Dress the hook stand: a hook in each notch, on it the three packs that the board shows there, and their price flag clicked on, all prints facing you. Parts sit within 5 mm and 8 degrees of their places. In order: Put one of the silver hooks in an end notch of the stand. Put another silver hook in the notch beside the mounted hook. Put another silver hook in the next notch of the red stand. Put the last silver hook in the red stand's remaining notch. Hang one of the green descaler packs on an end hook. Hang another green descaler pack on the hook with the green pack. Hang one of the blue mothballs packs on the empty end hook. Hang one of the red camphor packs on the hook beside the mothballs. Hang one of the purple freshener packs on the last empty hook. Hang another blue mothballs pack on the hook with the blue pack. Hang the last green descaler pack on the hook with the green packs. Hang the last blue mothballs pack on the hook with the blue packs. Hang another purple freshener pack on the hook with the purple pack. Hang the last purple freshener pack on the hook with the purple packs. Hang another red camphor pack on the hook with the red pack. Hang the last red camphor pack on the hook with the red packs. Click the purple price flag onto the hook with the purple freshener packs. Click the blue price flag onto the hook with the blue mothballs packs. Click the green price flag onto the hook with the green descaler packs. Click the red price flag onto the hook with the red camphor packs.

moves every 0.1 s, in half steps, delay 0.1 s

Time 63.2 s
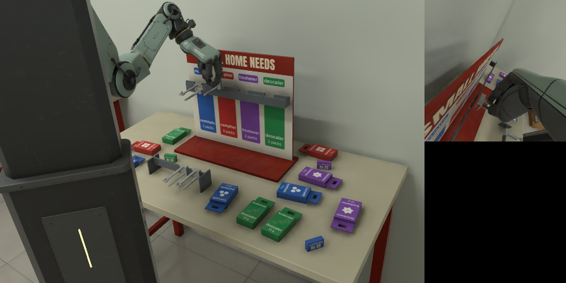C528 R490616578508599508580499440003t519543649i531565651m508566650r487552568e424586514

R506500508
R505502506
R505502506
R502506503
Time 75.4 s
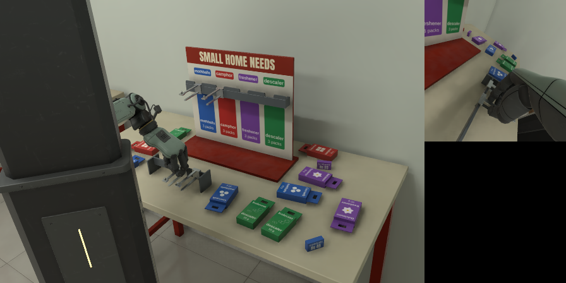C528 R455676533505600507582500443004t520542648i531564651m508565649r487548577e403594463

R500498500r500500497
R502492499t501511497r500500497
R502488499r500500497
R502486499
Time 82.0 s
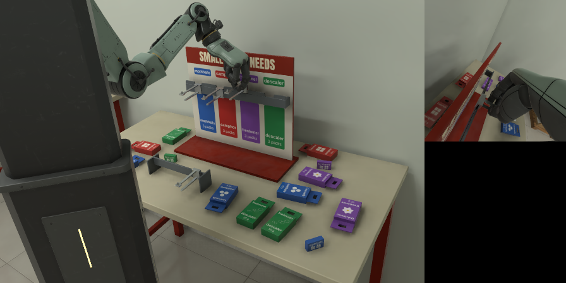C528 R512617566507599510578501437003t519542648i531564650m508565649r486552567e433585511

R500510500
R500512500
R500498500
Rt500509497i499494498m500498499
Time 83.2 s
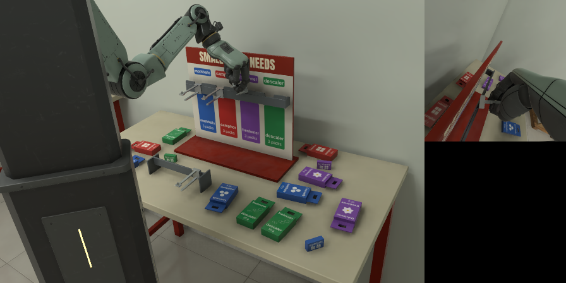C528 R512618567507599510578501437000t519548647i531561650m507561648r486552567e432585511

Rm500498499
R500498500
R499494498t501507498
R499490498
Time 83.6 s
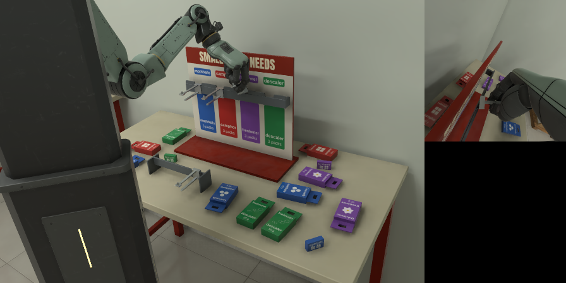C528 R512618567507599510578501437000t519548647i531560650m507560648r486552567e432585511

R499484496t502507498
R498480494503502500500
R498486494506506505500
R498498494512510509500t501507498i499496499
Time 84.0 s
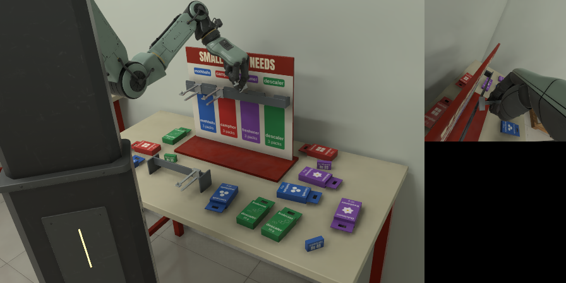C528 R512615566507599511578501437000t519549647i531560650m507560648r486552567e432585510

R499502496514512509500
R498502494513512510500
R496502495514512512500
R495504494516512511500
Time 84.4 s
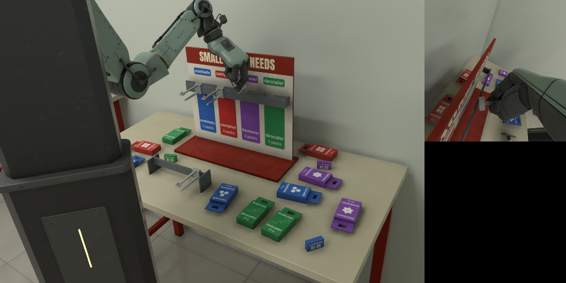C528 R511615565501598520571513431000t519549647i532561650m507560648r486552567e434585510

R495504494516512511500
R496502495513512510500
R500502493513512510500
R498504491514512512500
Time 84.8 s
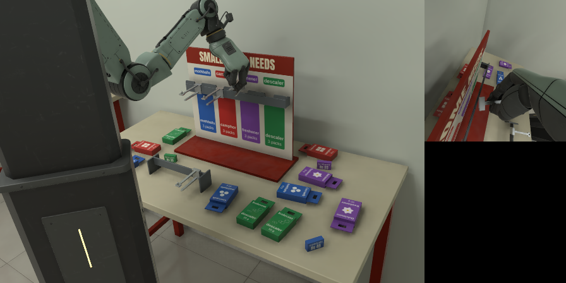C528 R510616565496595531563527427000t519549647i532561650m507560648r486552567e436585508

R496504491516512511500
R497502492514512509500
R497502492513512510500
R496504495513512510500t501508497
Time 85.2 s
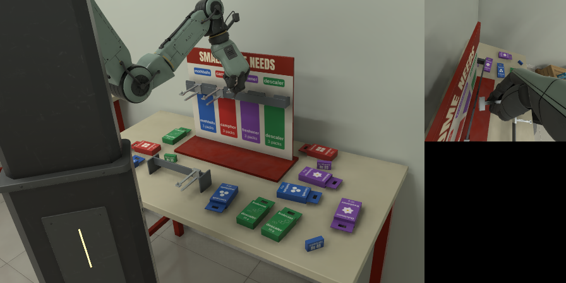C528 R509617563492590542553540425000t519549647i532561650m507560648r486552567e437586505

R496504495512510509500
R498502497509506506500
hold
R499500498501500502500t502507498i498495498
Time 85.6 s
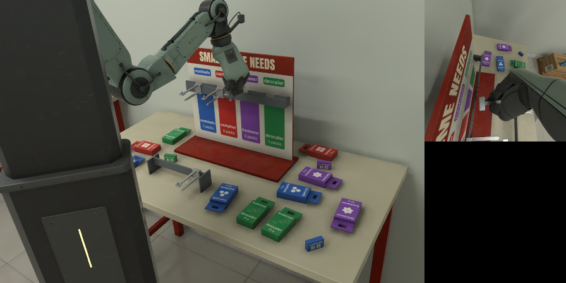C528 R508617563490586551545550426000t519549647i532561650m507560648r486552567e437586502

hold
Rt501507498
hold
hold
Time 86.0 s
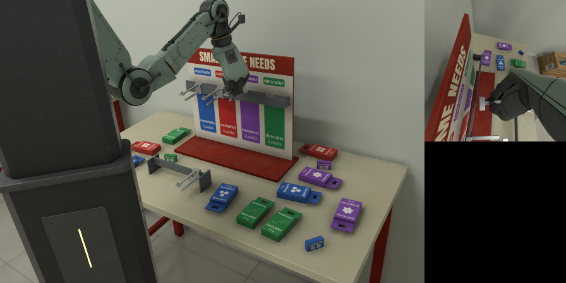C528 R508617563489585551544550426000t519549647i532560650m507560648r486552567e437586502

hold
hold
hold
R500498503498504501500
R501498504498506501500
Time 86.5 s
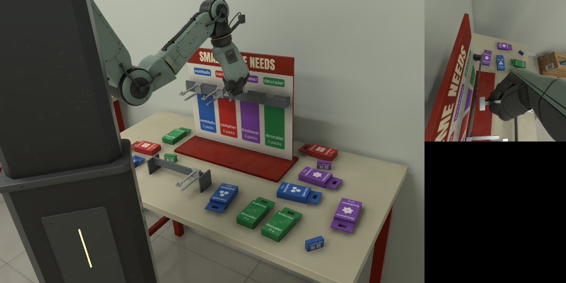C528 R508617563489585551544550426000t519549647i531560650m507560648r486552567e437586502

R505500506498506504500
R506502508496508505500
R507502510496510505500
R506504511496510505500
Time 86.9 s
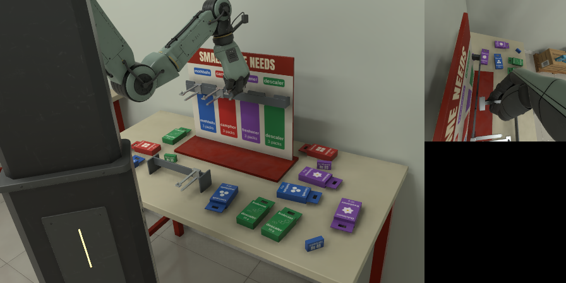C528 R509618565489586550538550422000t519549647i531560650m507560648r486552567e439585505

R503500508498506504500
hold
hold
hold
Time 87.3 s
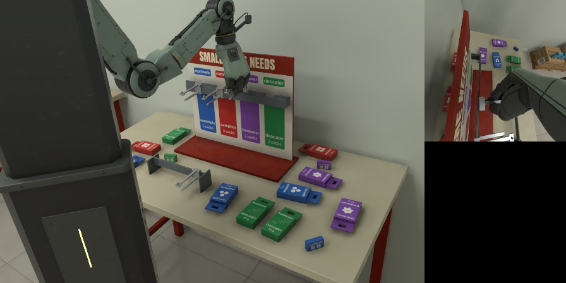C528 R510618566489586549534550420000t519549647i531560650m507560648r486552567e441583507

hold
hold
R500500500
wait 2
R500500500
R502504503
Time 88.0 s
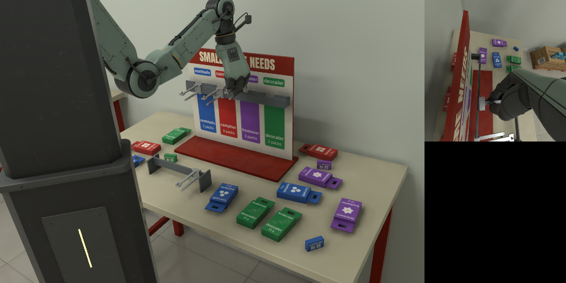C528 R510618566489586549534550420000t519549647i531560650m507560648r486552567e441583507

R504506505
R502508503
R501508502t501508497i499496499
R501506502
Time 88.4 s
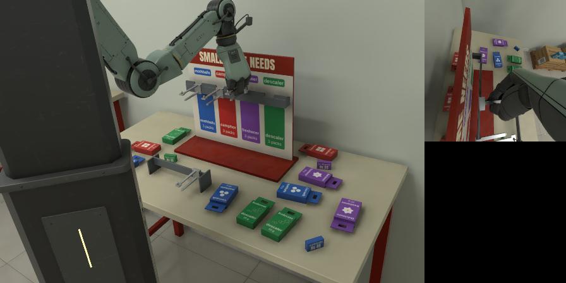C528 R510620567489586549534550420000t519549647i532561650m507560648r486552567e442583507

hold
R500500500
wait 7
R501500502
R502500503
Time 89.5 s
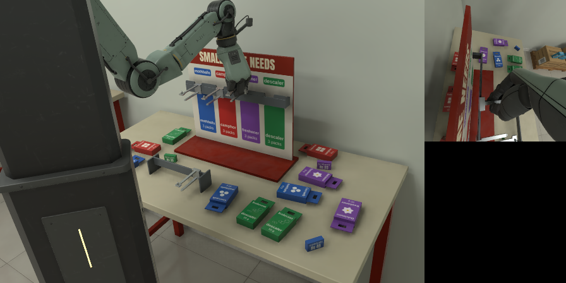C528 R511620567489586549534550420000t519549647i532561651m507560648r486552567e442583507

R502502503
R501508502
R500510500
R500498500
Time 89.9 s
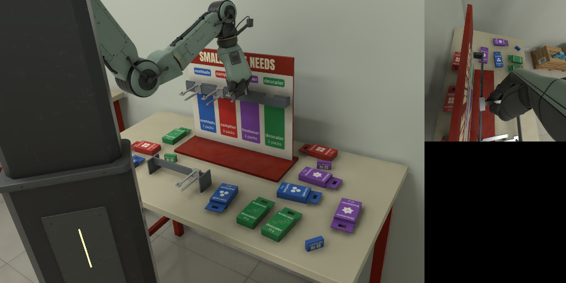C528 R511621567489586549534550420000t518549647i532560650m507560648r486552567e442583507

hold
hold
hold
Rt503508497
